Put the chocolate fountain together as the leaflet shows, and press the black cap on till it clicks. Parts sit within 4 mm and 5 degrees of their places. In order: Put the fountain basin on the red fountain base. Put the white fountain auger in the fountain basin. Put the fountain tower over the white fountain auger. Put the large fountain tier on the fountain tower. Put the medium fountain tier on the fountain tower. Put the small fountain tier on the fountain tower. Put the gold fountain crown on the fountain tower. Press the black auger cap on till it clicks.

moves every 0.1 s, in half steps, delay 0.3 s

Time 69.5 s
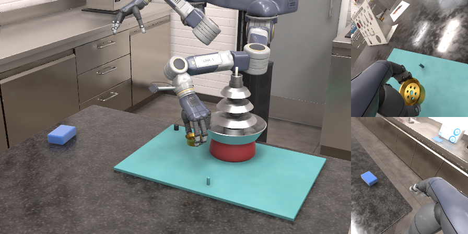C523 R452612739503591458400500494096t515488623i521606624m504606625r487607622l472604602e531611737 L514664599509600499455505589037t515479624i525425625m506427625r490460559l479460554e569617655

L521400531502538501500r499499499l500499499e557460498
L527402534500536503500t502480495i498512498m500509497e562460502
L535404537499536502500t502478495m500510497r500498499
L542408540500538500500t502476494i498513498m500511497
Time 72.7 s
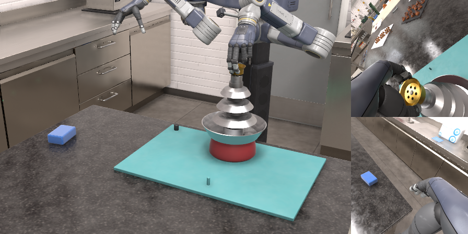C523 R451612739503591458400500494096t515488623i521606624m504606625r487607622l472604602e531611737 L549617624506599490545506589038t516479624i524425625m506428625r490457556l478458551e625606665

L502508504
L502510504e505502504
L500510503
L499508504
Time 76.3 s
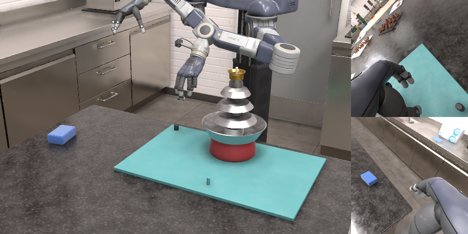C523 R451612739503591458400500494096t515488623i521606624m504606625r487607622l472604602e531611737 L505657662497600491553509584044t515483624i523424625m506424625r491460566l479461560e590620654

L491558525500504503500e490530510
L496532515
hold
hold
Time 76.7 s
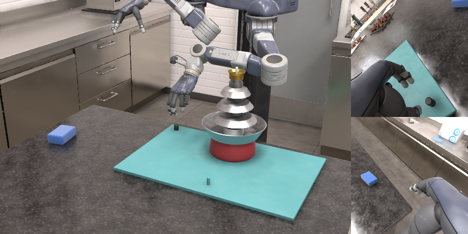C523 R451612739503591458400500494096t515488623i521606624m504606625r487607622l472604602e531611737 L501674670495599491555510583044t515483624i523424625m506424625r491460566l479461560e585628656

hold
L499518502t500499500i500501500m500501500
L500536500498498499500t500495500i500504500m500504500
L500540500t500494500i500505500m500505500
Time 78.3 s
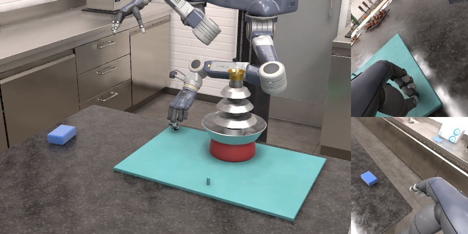C523 R451612739503591458400500494096t515488623i521606624m504606625r487607622l472604602e531611737 L500685671494599491555511583008t516464623i523439625m505441624r490460562l479461556e586634657

L529392472e536446490
L534394468t502471486m501514493r500499498l500499498e543448493
L538400464e550450498
L539406462e552456502
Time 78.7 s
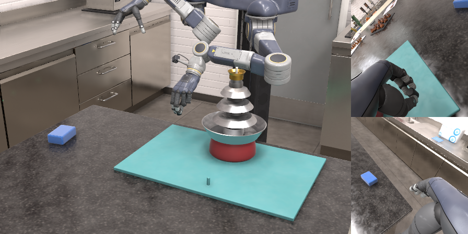C523 R451612739503591458400500494096t515488623i521606624m504606625r487607622l472604602e531611737 L504668668494599491555511583008t516463623i523438625m505442624r491459558l479460553e589626655

L543408460500502500500t501474488i498517493m499512494r499499499l500499499e555462507
L547410458t499482493i499513495m498508496e557466511
L553412455t499481492i498514495m498509496r499499499e556470515
L555416449t500482494i498512496m499508497r500499499e555472517
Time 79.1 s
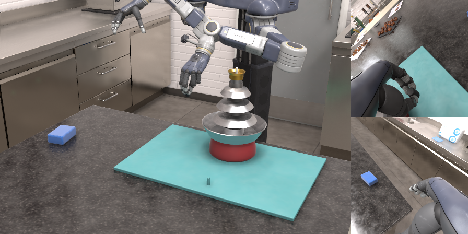C523 R451612739503591458400500494096t515488623i521606624m504606625r487607622l472604602e531611737 L513644658494599491556511582009t516464623i523439625m507441624r490459557l479459552e602614655

L559422447
L561424446500502500500t502481493m500509496
L564426443
L565430439e537484521
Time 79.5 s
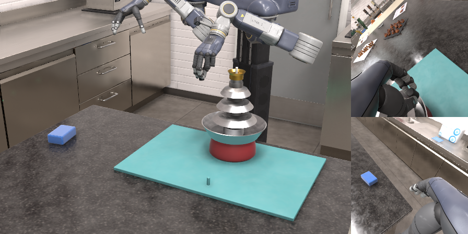C523 R452612739503591458400500494096t515488623i521606624m504606625r487607622l472604602e531611737 L523628648494599491556511582009t515465623i524439625m506441624r490458556l478458551e612609658

L569440437t502479491i497513495m500510495r500499500e535486520
L567452438t502477490i497514495m500511495e531496519
L557474453t503474488i497516494m500512494e523502515
L540494470498500499500m499513494e519510512
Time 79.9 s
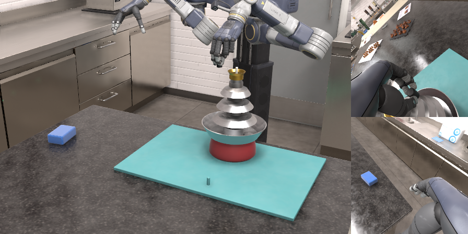C523 R451612739503591458400500494096t515488623i521606624m504606625r487607622l472604602e531611737 L539611633494599492557510581009t515464623i524439625m506441624r490457556l478458551e624605664

L519498485
Lt503475489
hold
L501498506t503477490i496515494m500511495
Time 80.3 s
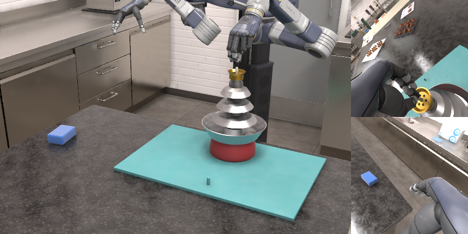C523 R452612739502591458400500494096t515488623i521606624m504606625r487607622l472604602e531611736 L548608625494599491557510581008t515464623i525440625m506441624r490457556l478458551e627606666

hold
Lt503478491
hold
L499500504499500502500
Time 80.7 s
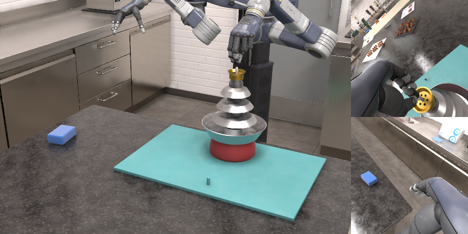C523 R451612739503591458400500494096t515488623i521606624m504606625r487607622l472604602e531611737 L549608624494599491557510581008t515464623i524439625m505441624r490457556l478458551e628606666

L501500506499500504500
L502500504499500504500
L502500504498500503500
L501500506498500503500
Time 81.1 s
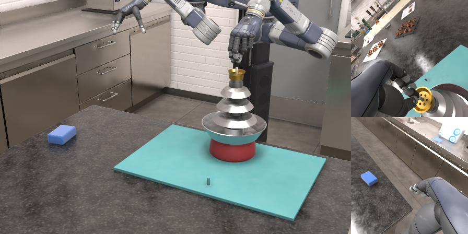C523 R451612739503591458400500494096t515488623i521606624m504606625r487607622l472604602e531611737 L548608625493599491557511581009t515464623i524439625m506442624r490457556l478458551e628606667

L501500506499500504500
L502500504499500504500
L502500504498500503500t502478491m500510495
L502498504498500503500
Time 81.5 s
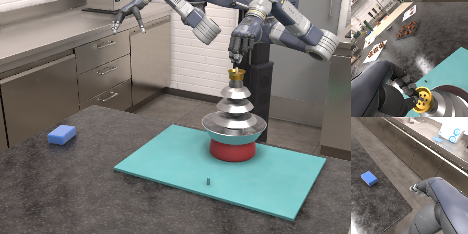C523 R451612739503591458400500494096t515488623i521606624m504606625r487607622l472604602e531611737 L549609625491599490557514581009t515464623i524439625m506442624r490457556l478458551e629608667

L502500504499500504500
L504500505499500504500
L502502504498500503500
L502502504
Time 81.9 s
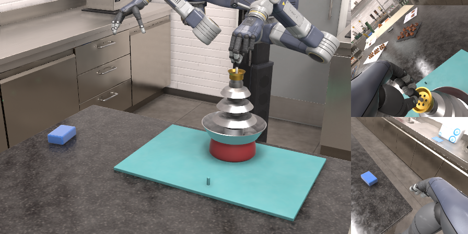C523 R451612739503591458400500494096t515488623i521606624m504606625r487607622l472604602e531611737 L549609625488599489556516581009t515464623i524439625m506441624r490457556l478458551e630610668

L500506503
L500508503
L499510504
L499510504
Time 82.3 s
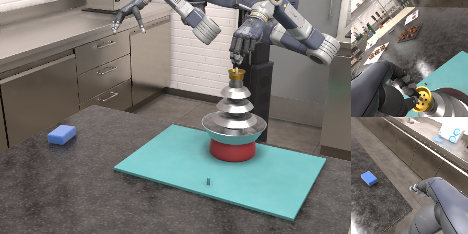C523 R451612739503591458400500494096t515488623i521606624m504606625r487607622l472604602e531611737 L549610625486598488556518581009t515464623i524439625m506441624r490457556l478458551e631612669

L500508503
hold
hold
hold
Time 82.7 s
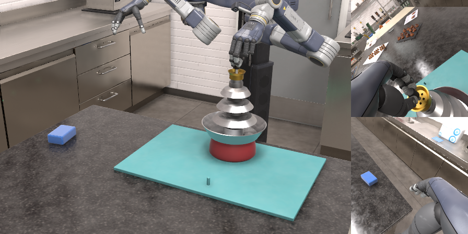C523 R451612739503591458400500494096t515488623i521606624m504606625r487607622l472604602e531611737 L549613625486598488556518581009t515464623i524439625m506441624r490457556l478458551e631615669

L499504504
L499512504
L502516504
L502516504
hold
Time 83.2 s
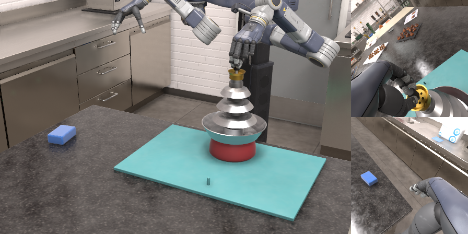C523 R451612739503591458400500494096t515488623i521606624m504606625r487607622l472604602e531611737 L549614625486598488556518581009t515464623i524439625m506442624r490457556l478458551e631616669

hold
Lt503476490i497517493m500511495
hold
L500500503500500500500
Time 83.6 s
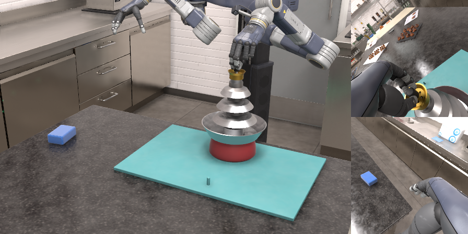C523 R452612739502591458400500494096t515488623i521606624m504606625r487607622l472604602e531611737 L549615625485598487556519581008t515464623i524439625m506441624r490457556l478458551e631617670

hold
hold
hold
hold
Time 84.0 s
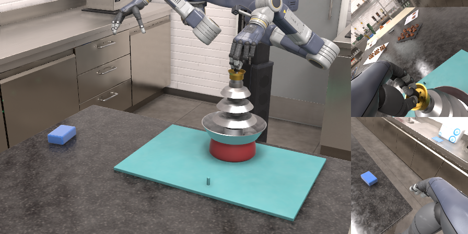C523 R451612739503591458400500494096t515488623i521606624m504606625r487607622l472604602e531611737 L549615625485598487556519581009t515464623i524439625m506441624r490457556l478458551e631617670

L500498503500500500500
hold
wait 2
Lt502479492i497514495m499509496
Lt501492497i499505498m500504498
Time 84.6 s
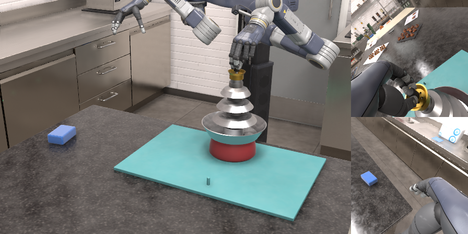C523 R451612739503591458400500494096t515488623i521606624m504606625r487607622l472604602e531611737 L549614625485598487556519581009t515464624i524439625m506441624r490457556l478458551e631617670

Lt500501500i500499500m500499500
Lt500502500i500498500m501498500
Lt500503500i500497500m500497500
Lt500504500i500497500m500496500
Lt500505500i500495500m500494500r500501502l500502502
Lt500504501i500497500m500495501r500502506l500502505
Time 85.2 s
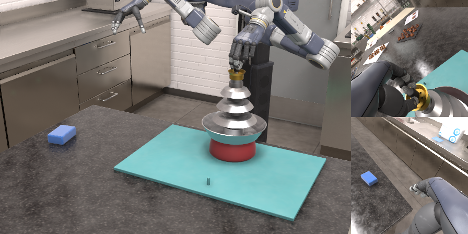C523 R451612739503591458400500494096t515488623i521606624m504606625r487607622l472604602e531611737 L549614625485598487556519581013t516467624i524437625m506440624r490457556l478458551e631617670

Lt500505501i500498500m500496501r500501504l501502505
L502488504501500498500t500512500i500491500m500489500r500503504l500500502
L504478505t500512500i500489500m500489500r500502504l500500502
L520466507l500500502
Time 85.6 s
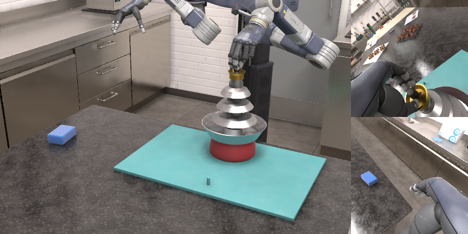C523 R451612739503591458400500494096t515488623i521606624m504606625r487607622l472604602e531611737 L549615625485598487556519581024t515472624i524432625m506433625r490459560l478461555e631617670

L542458507
L568456507r500499502l500500502
L582464508e536494532
L575476507
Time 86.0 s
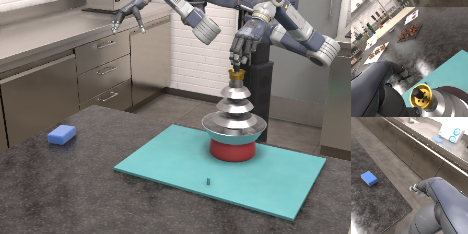C523 R451612739503591458400500494096t515488623i521606624m504606625r487607622l472604602e531611737 L552609625486598488556518581046t515484624i524422625m506422625r490461564l478461557e631614669

L557486508l501500501
L531494506
L509498505
hold
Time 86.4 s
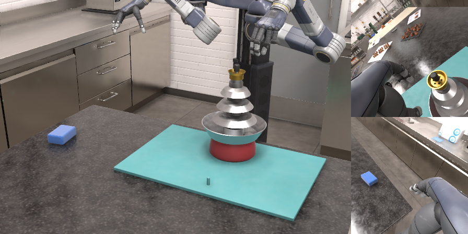C523 R452612739502591458400500494096t515488623i521606624m504606625r487607622l472604602e531611737 L569603626485598488556518581048t515485624i524421625m506422625r490460566l478461559e639614677

hold
hold
hold
hold
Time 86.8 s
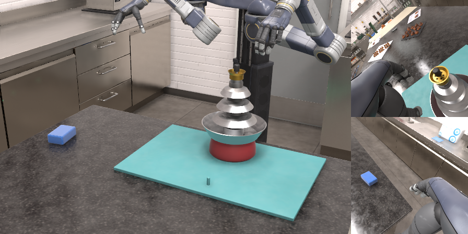C523 R451612739503591458400500494096t515488623i521606624m504606625r487607622l472604602e531611737 L570603626486598488556518581048t515485624i524421625m506422625r490460566l479461560e640614677

L500498503
hold
hold
hold
